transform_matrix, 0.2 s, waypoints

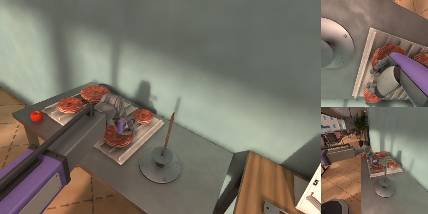R 744 338 130, 90 -1 -43, -41 25 -87, 22, tips 15 29 122, 24 66 123, 6 66 123, -9 32 78, -18 32 70. Base. Camera 301 -175 725, 63 54 -56, 73 -66 17
matrix: -0.121 -0.414 0.902 0.744 -0.967 0.254 -0.014 0.338 -0.223 -0.874 -0.431 0.130; gripper: 0.022; thumb: 0.015 0.029 0.122; index: 0.024 0.066 0.123; middle: 0.006 0.066 0.123; ring: -0.009 0.032 0.078; little: -0.018 0.032 0.070
base: 0.000 0.000 0.000

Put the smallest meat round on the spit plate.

matrix: -0.096 -0.617 0.781 0.782 -0.921 0.352 0.166 0.428 -0.377 -0.703 -0.602 0.146; gripper: 0.023; index: 0.024 0.067 0.123; middle: 0.006 0.067 0.123
base: 0.000 0.000 0.001
